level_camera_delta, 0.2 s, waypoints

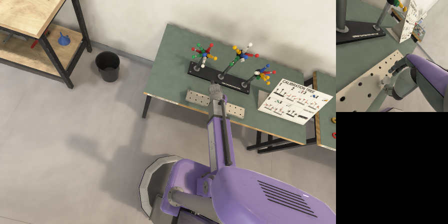R 600 1145 526, 0 100 -1, 100 0 1, 33, tips 15 24 122, 23 72 123, 7 71 123, -8 31 78, -18 32 70. Base. Camera 1960, 19 92 34, 98 -20 0

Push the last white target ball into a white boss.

R500515500500500500501t500499500i501499500m500500500r500500499l500500501 B500501500
